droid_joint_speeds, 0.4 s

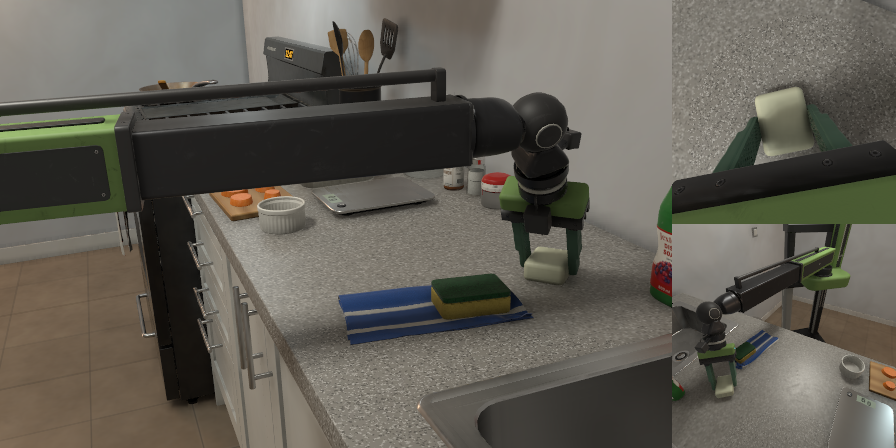R joints 52 364 20 -73 -51, 700 -709 25, 44 -4 -90, -8 -100 0, 60. Torso joints 665. Camera -285 -849 435, 84 42 -33, 43 -90 -5

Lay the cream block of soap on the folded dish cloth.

[0.13, -0.091, 0.59, 0.29, -0.33, 0.55, 0.000]
